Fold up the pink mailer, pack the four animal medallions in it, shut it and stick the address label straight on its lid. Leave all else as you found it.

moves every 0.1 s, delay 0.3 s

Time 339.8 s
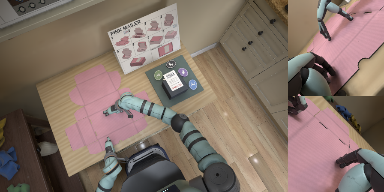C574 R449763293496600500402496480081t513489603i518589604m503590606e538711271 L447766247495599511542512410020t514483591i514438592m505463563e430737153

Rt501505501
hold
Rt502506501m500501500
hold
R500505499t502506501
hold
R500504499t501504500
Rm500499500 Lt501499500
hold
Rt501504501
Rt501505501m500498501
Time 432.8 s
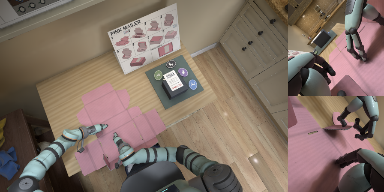C574 R460763250502600498440503580081t513489603i518589604m503590605e545737234 L434754268518598510414521453021t514484590i514438592m505463562e394661209

L487493494497500506500
Rm501493501 L489493495497500505500
L492493497497500504500
L496495499
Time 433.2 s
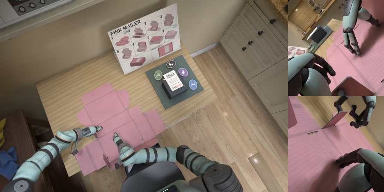C574 R460762250502600498440503580081t513489603i518589604m503590606e546736234 L427751265510599505413511452020t514484591i514438592m505463562e394654209

hold
L501499500500500501500
Rm500493502
hold
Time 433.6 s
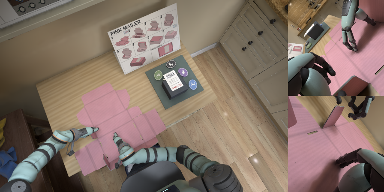C574 R460763250502600498440503580081t513489603i518589604m504590605e546736234 L422749263504600502412505452021t513484591i514438592m505463562e395649209

hold
Lt500501503i499497504
Lt501508510i499489511
Rm500493502 Lt502518513i499479512
Lt500523509i500478507
Lt500518503
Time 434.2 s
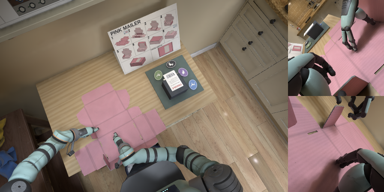C574 R460763250502600498440503580081t513489603i518589604m504590605e546736234 L422749263503600502412504452021t513484591i513437593m505463562e395649210

Lt498509499i501494499
Lt499504499
hold
hold
